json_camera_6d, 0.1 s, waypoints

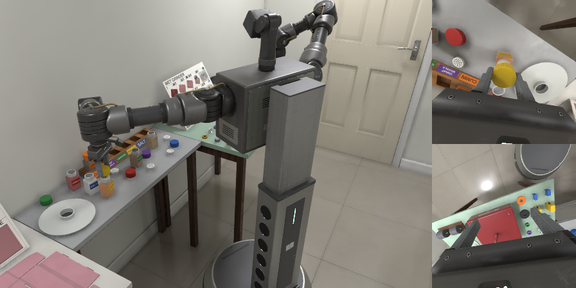R 298 -278 1918, -1 86 51, -59 41 -70, 110. L -468 107 1520, 0 86 51, -25 50 -83, 46. Base. Camera 996, 0 -86 -51
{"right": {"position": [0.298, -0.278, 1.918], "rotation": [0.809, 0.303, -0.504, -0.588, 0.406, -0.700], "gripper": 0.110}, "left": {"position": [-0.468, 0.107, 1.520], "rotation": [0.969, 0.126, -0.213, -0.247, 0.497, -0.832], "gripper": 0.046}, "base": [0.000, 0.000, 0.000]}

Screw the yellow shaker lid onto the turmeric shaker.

{"right": {"position": [0.299, -0.278, 1.919], "rotation": [0.809, 0.297, -0.508, -0.588, 0.406, -0.699], "gripper": 0.110}, "left": {"position": [-0.467, 0.106, 1.521], "rotation": [0.968, 0.128, -0.215, -0.250, 0.496, -0.831], "gripper": 0.033}, "base": [0.000, 0.000, 0.000]}
